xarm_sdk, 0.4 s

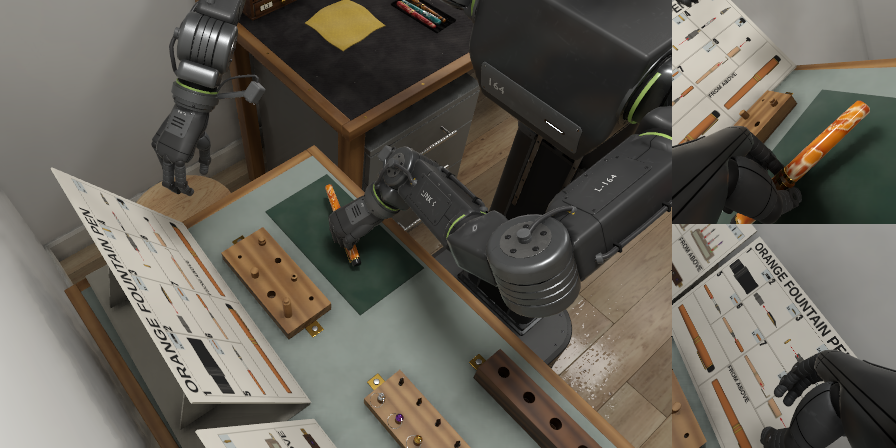R 590 -237 223, 0 0 -100, 94 34 0, 29, tips 12 18 104, 20 60 105, 5 60 105, -8 34 55, -18 33 50. L 390 -117 23, -4 -10 -99, -94 34 1, 0, tips 14 -32 103, 14 -46 104, 6 -37 54, -9 -35 49, -18 -34 44. Base. Camera 791 344 917, -37 -45 -81, -78 63 0
right.set_servo_cartesian([589.9, -236.8, 223.2, 180.0, -0.2, 110.2])
right.set_gripper_position(309)
right.move_thumb(12.4, 18.3, 103.9)
right.move_index(19.7, 60.5, 105.1)
right.move_middle(5.1, 60.0, 104.8)
right.move_ring(-8.1, 34.1, 55.3)
right.move_little(-17.9, 32.5, 50.0)
left.set_servo_cartesian([390.2, -116.6, 22.8, 179.6, -6.4, -109.9])
left.set_gripper_position(0)
left.move_thumb(13.9, -31.8, 103.3)
left.move_index(13.8, -45.8, 104.5)
left.move_middle(5.8, -37.0, 54.5)
left.move_ring(-8.6, -35.2, 48.7)
left.move_little(-17.9, -34.3, 44.3)
base.move(0.0, 0.0, 0.0)

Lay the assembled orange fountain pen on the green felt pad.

right.set_servo_cartesian([589.8, -237.0, 223.2, 180.0, -0.2, 110.2])
right.set_gripper_position(305)
right.move_thumb(12.2, 19.1, 103.9)
right.move_index(20.0, 60.4, 105.1)
right.move_middle(5.0, 60.1, 104.8)
right.move_ring(-8.2, 34.2, 54.9)
right.move_little(-17.8, 32.5, 50.0)
left.set_servo_cartesian([390.0, -117.3, 14.6, 179.5, -9.3, -109.9])
left.move_thumb(13.1, -34.5, 102.9)
left.move_index(14.4, -41.6, 103.8)
left.move_middle(5.8, -36.9, 57.9)
left.move_ring(-8.6, -34.2, 50.7)
left.move_little(-17.9, -33.3, 46.3)
